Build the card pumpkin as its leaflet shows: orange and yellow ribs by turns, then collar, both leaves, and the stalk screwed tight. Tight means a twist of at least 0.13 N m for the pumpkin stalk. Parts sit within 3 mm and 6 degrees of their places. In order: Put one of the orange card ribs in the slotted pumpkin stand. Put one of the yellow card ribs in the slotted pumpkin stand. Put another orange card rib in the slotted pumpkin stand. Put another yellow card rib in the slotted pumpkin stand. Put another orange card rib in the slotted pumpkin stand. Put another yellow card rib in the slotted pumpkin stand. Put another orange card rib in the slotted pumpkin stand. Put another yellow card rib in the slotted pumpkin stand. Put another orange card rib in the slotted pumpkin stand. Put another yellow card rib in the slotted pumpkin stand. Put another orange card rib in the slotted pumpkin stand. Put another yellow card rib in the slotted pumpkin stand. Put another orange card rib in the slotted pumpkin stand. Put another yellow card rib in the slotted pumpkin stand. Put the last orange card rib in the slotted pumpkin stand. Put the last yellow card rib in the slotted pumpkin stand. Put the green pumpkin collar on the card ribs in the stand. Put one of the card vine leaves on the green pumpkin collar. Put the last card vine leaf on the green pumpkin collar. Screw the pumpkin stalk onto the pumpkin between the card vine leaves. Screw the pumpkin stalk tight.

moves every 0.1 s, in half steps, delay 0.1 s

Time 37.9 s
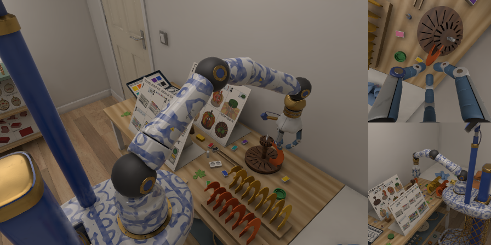C537 R587667426497600502579501562020t500482647i515509646m484509646e515579404

R491464464499474504500
R493488458500470507500
R492498457500468507500
R490500456501466506500
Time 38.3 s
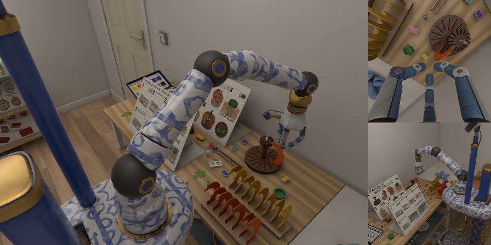C537 R585660418493600502564503576020t500482647i515509646m484509646e514572399

R491498454501466506500
R494498451500466507500
R494500451500466507500
R491500451501466506500e503492482
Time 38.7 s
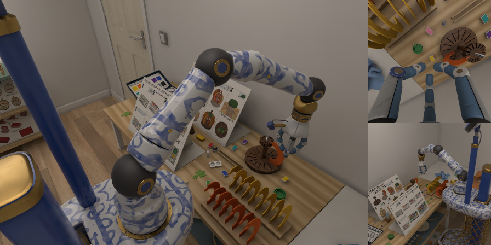C537 R583660408488599500542505591020t500482647i515509646m484509646e515568393

R491500454501466506500
R491500454500468507500
R494500454500468507500
R493498455501466506500
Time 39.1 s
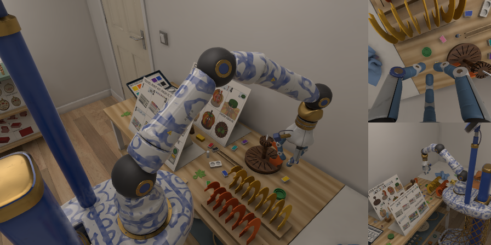C537 R581660397484599497517505598020t500482647i515509646m484509646e516566389

R492498453501466506500
R491498451501466506500
R491498451501466506500
R492496453501468506500
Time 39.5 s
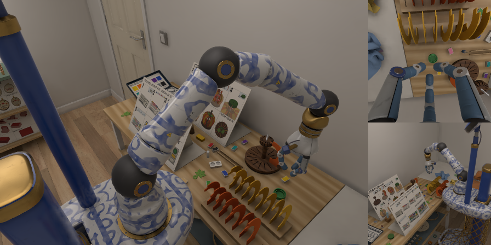C537 R580660386481598494490504599020t500482647i515509646m484509646e517564384

R491498454500466507500
R491500454500466507500
R491500454499466504500
R491502454499468504500
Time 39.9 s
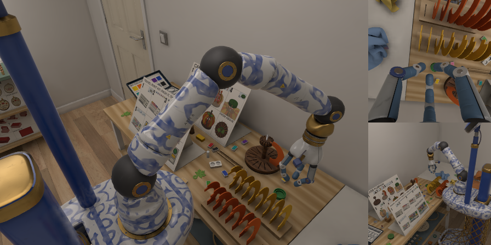C537 R578660376479597489465503594020t500482647i515509646m484509646e518562379

R492506457501470506500
R493516463501472506500
R495528469499476504500
R495536476500482503500e510512503
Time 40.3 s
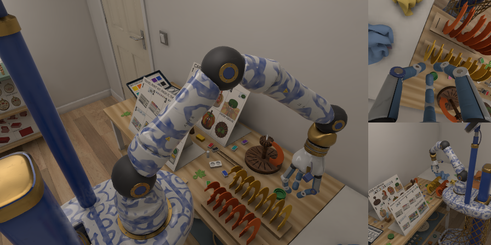C537 R576662367478596485444500583020t500482647i515509646m484509646e518561375

R496532485500490500500e511510505
R497524493
R498514499
R500504500500500500500
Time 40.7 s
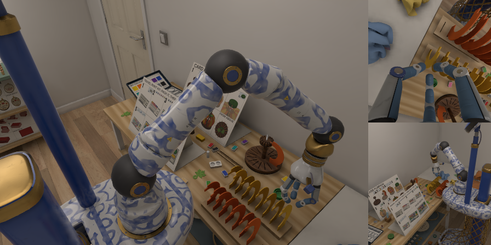C537 R575669364478596484439500579020t500482647i515509646m484509646e520563375

hold
hold
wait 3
R496514505
R491528509
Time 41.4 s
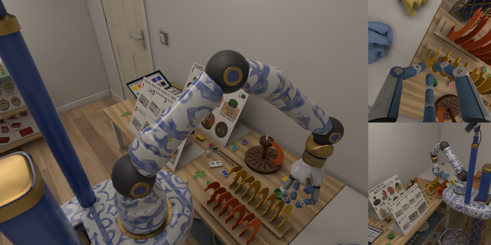C537 R576669364479596484439500579020t500482647i515509646m484509646e521563375

R493532507
R496530502
R500526497
R502522497
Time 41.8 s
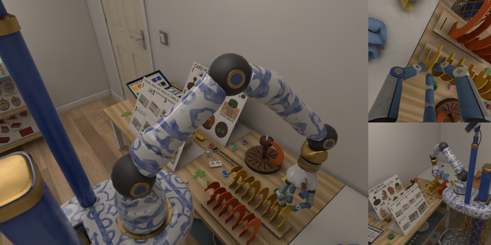C537 R574676365478596484439500579020t500482647i515509646m484509646e522566376

R501514498
R500508500
R500504500
hold
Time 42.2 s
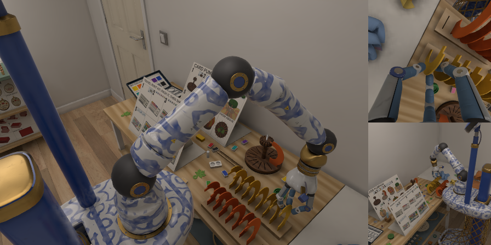C537 R575679365478596484439500579020t500482647i515509646m484509646e524568376

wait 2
Rt500505500i497498500m504498500
hold
Rt500505500i497498500m504498500
Rt500505500i496498500m504498500
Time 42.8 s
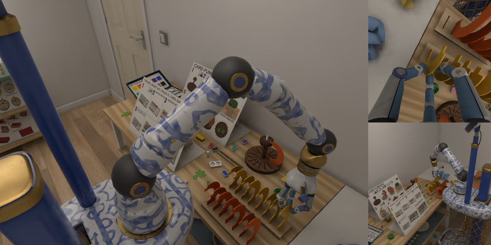C537 R575679365478596484439500579013t500486647i513508646m487507646e524568376

Rt500505500m504498500
Rt500505500i496498500m504498500
Rt500501500i496497500m504497500
Ri496497500m500499500
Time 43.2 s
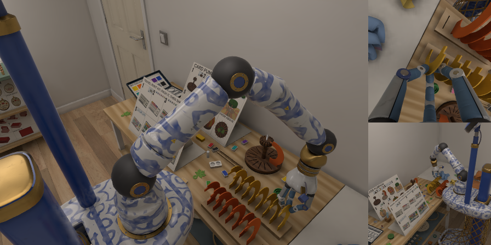C537 R575679365478596484439500579006t500490647i510507647m491506647e524568376

Ri495497500
Ri495496499
Rt500505497i497497497m506496497
Rt500509496i493495495m510494495
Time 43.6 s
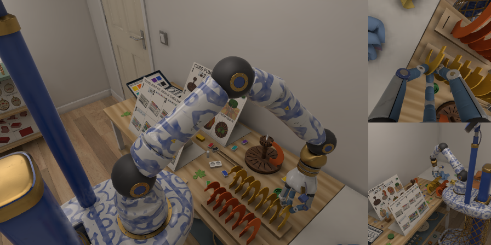C537 R575679365478596484439500579004t500489648i506505648m490506647e524568376

Ri493495495m510494495
Ri493495495m507495496
Rm507494496
Rm508494495
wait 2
R500494500
R500486500
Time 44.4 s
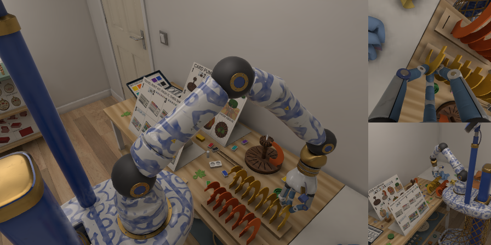C537 R575679365478596484439500579001t500491647i506505646m493505646e524568376

R498472499
R500456497
R499438502
R499424504
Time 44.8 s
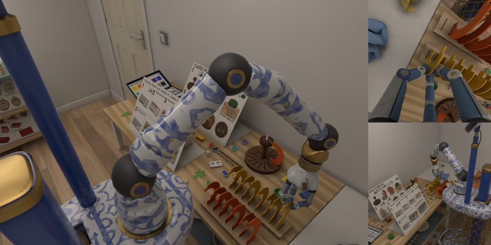C537 R575673365479596484439500579001t500491647i506505646m493505646e522564375

R499412504
R499406502500502503500e467470494
R501406508500506503500e472478497
R505414524502512501500
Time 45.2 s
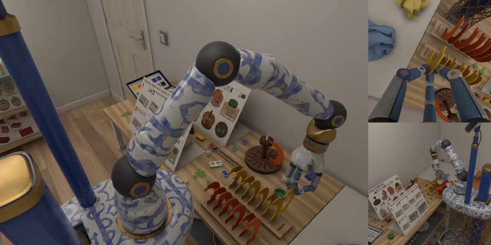C537 R574654366479596484440500580001t500491647i506505646m493505646e514557373

R512438541500522500500
R518466557500532500500
R522486568502536501500
R522496568503536500500
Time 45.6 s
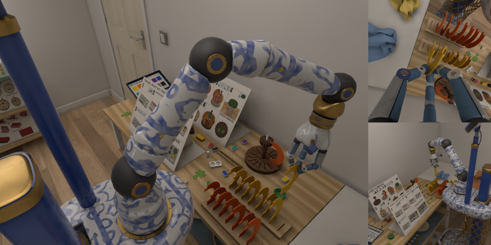C537 R577640374477597488453500588001t500491647i506505646m494505646e513556375

R520498564502534497500
R516496563501534498500
R518496564503536500500
R522496565502536497500
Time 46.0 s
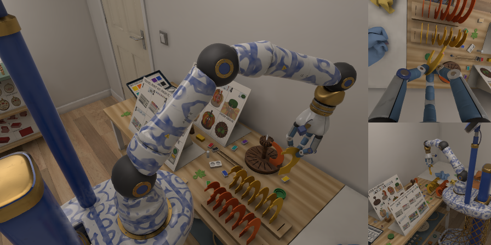C537 R581639389476597495478500598001t500491647i506505646m494505646e517561380

R523496564502534497500
R522496565502534497500
R519498563502536497500
R519498563502536497500
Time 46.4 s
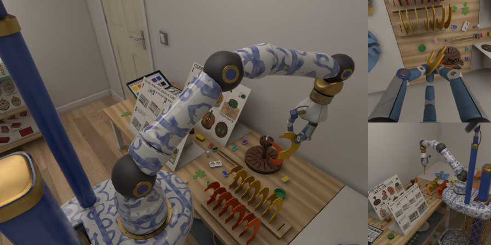C537 R586638404477597502505499600001t500490647i506505646m494505646e520568384

R518498564501534498500
R518498564501534498500
R516500566502536497500
R516506563502534497500
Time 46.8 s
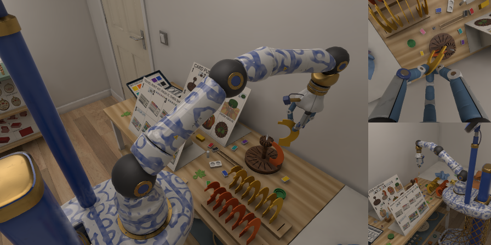C537 R589638418480598508532499595001t500490647i506505646m494505646e524575388

R514532552501528498500
R510562537503520500500
R505580521503510500500
R501588508502504501500e503524517
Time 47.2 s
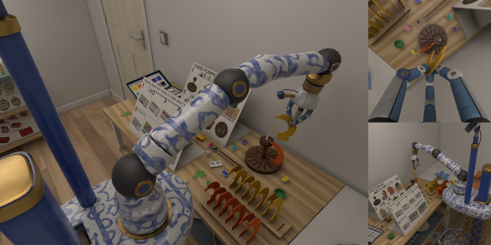C537 R592645430483598513551498586001t500490647i506505646m494505646e526583392

R501586506503500502500e508532513
R504580505503500502500e513536507
R500564503503500502500e512530504
R496552499504500505500e509520501
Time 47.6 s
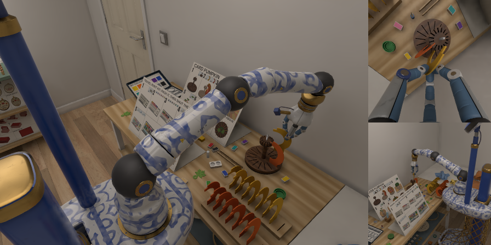C537 R592664432481597515552497585001t500490647i506505646m494505646e528590395

R496538499e507514500
R498526499502500501500
hold
R499502502
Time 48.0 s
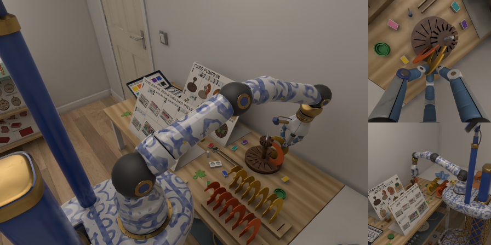C537 R592673432479596516553497585001t500490647i506505646m494505646e530594395

hold
hold
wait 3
Rt500515492i485490489m516490489
Rt500525484i474484477m527483477
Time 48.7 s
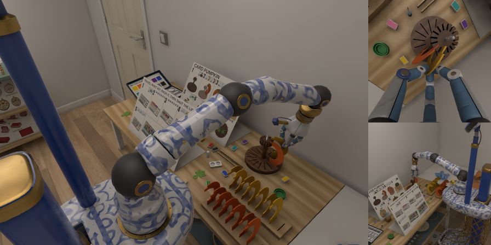C537 R592673432479596516553497585001t500490647i506505646m494505646e530594395

Rt500530477i467480467m533480466
Rm533480467
Rt500529478
hold
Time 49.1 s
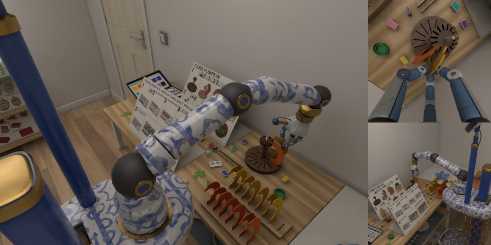C537 R592673432479596516553497585000t500493646i505505645m495505645e530594395

hold
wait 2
R501502496496498502500
R502504494493498503500
R504506495
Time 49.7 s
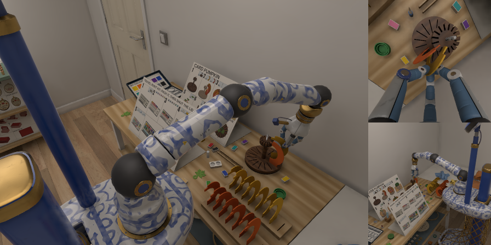C537 R592674431478596514552499585000t500493646i505505645m495505645e530595395

R502504497t500528479
R501504498
hold
R500500500
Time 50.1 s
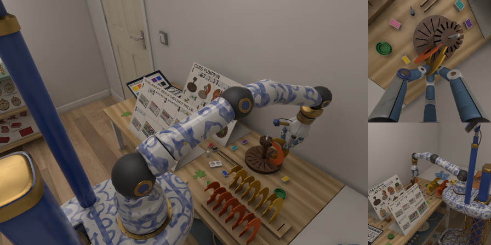C537 R592675431477597513552500586000t500493646i505505645m495505645e531598395

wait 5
R499498502498500499500
R497500500
R497504500
R500506500
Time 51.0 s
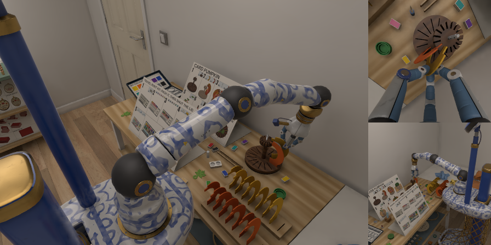C537 R592675431478597513552501586000t500493646i505505645m495505645e531597395

R501506498
R501504498
hold
hold
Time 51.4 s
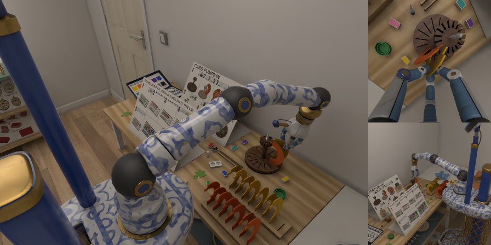C537 R592676431478597513552501586000t500493646i505505645m495505645e531598395

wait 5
R499498502
hold
R500500500
hold
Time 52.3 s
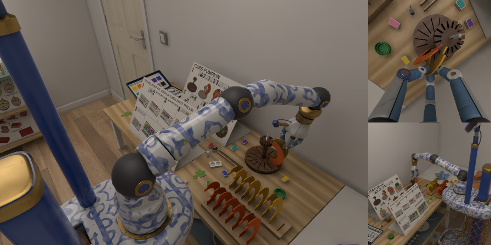C537 R592676431478597513552501586000t500493646i505505645m495505645e531598396

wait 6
R500502500
R500506500
R498508499
R498508499
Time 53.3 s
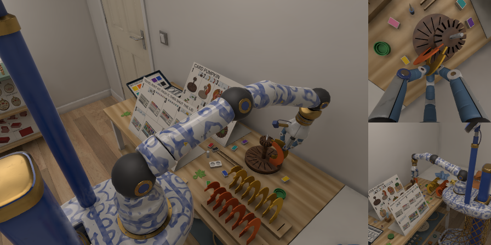C537 R592677431478597513552501586000t500493646i505505645m495505645e531598396

hold
hold
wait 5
R500500500t500515491i482488486m519488486
R502500501t500499500i499500500m501500500
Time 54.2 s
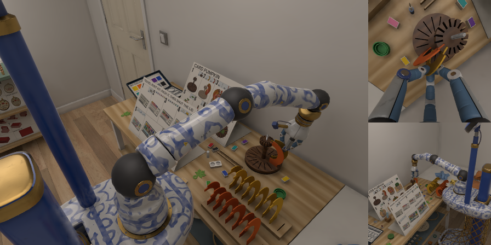C537 R592678431478597513552501585000t500493646i505505645m495505645e531598396

Ri501500500m499500500
Rt500499500i501501500m499501500
Rt500499499i501501499m499501499
Rt500499499i501501499m498501499
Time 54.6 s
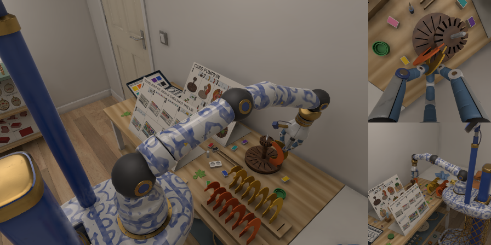C537 R592678431478597513552501586003t500490647i507506646m493506646e531599396

Rt500497499i502501499m497501499
Ri502501500m498501500
Rm498501500
Rt500499501i503500501m498501501
Rt500499501i503500501m497500501
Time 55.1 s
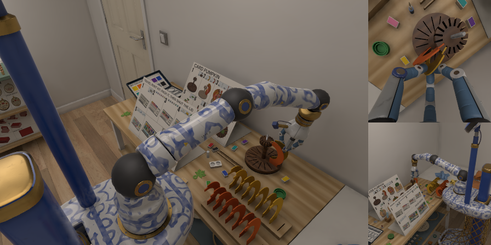C537 R592678431478597513552501586010t500486646i510507646m490508646e531599396

Ri503500501
Rt500499500
hold
R500498503m499500500
R503494502i501500500
R503492500
R504488498
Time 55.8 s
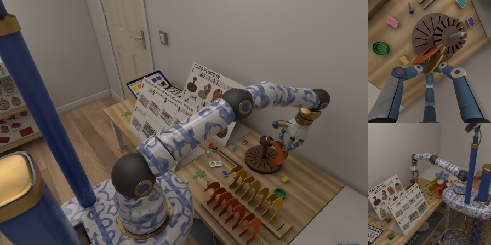C537 R592677432478597513552501586013t500485646i512507646m488507646e531599395

R504484498
hold
R500496500
R500498500
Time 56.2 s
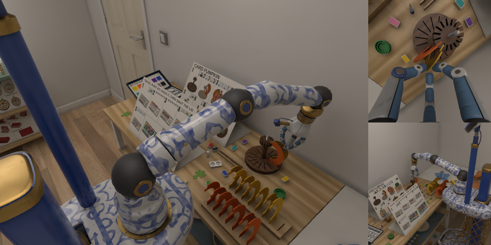C537 R593675431478597513552501586013t500485646i513507646m487507646e532599395

hold
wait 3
R500488500
R500472500
R498454499
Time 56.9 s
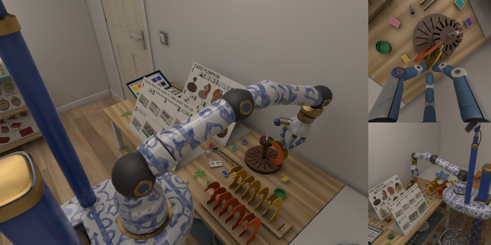C537 R593674431478597513552501586013t500485646i513507646m487507646e532599395

R496444492500498500500
R482448470500488500500
R469460448498478499500
R456480434498472496500
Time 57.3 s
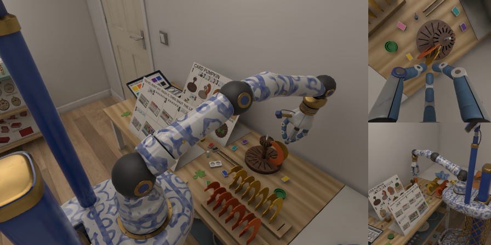C537 R592663428478597512548500587013t500485646i513507646m487507646e529590394

R451494428498466496500e455422494
R450498422497464498500
R453498422497464498500
R455498423498464496500
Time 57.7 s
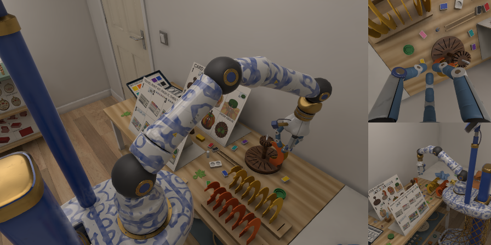C537 R582661413479598506526499596013t500485646i513507646m487507646e520572391

R453498424498466496500
R450500422498466496500
R449502421498464496500
R449502421498464496500
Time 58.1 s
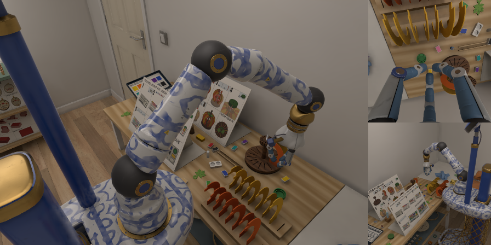C537 R572660396482598501500499600013t500485646i513507646m487507646e512560384

R451500420498464496500
R453498419498464496500
R453498422500466497500
R450500422500466497500e466470465
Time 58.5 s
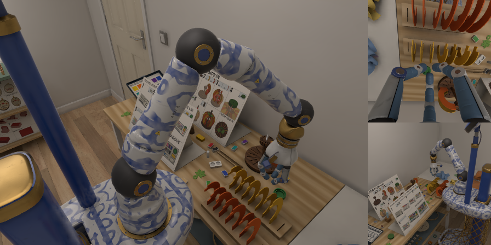C537 R561661378486599497473500596013t500485646i513507646m487507646e504550375

R452502423500466497500e465474467
R454502427500468497500e469478465
R459506434501470498500
R469520451501478498500
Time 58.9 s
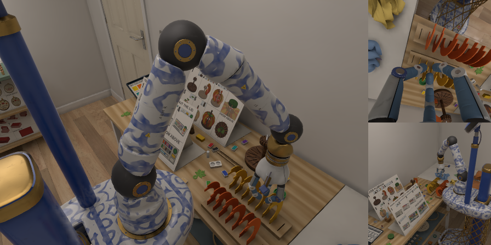C537 R551661361490599494450500586013t500485646i513507646m487507646e496544367

R482532467498486499500
R495532484
R501524496500498500500
R501512498
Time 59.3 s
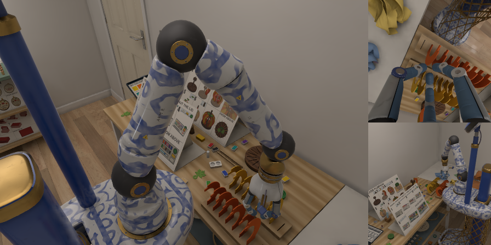C537 R546667353492599494439500580013t500485646i513507646m487507646e497544364

hold
R500500500
hold
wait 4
R498510506t500497500i502502500m497502500
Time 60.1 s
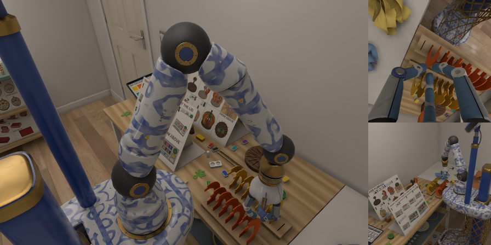C537 R546668353492599494439500580013t500485646i513507646m487507646e499544364

R499522512
R500528507
R500530503
R500530500
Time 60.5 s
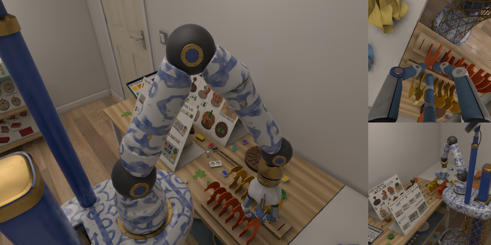C537 R546673355492599494439500579019t500482646i514509646m485509646e502546365

R501526498
R500516497
R500508497
hold
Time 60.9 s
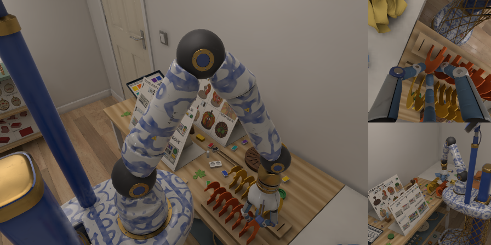C537 R546678354492599494439500580019t500482646i515509646m484509646e506549366

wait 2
Rt500502500i499499500m502499500
Rt500504500i497497500m504498500
Rt500504500
Rt500504500i496498500m504498500
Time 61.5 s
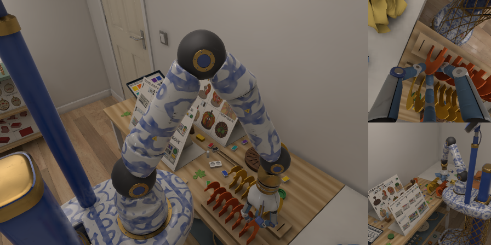C537 R546678354492599494439500580017t500484646i514508646m486508646e506549366

Rt500504500i496498500m504498500
Rt500504500i496498500m504498500
Rt500504500i496498500m504497500
Rt500501500i496497500m504497500
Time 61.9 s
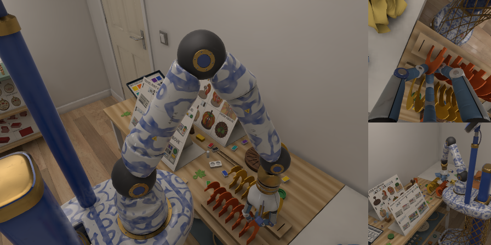C537 R546678354492599494439500580007t500489646i510506647m490506647e506549366

Rt500499500i501500500m504497500
Ri501500500m505497500
Rt500513494i486492491m513492491
Rt500524486i472484478m525485478
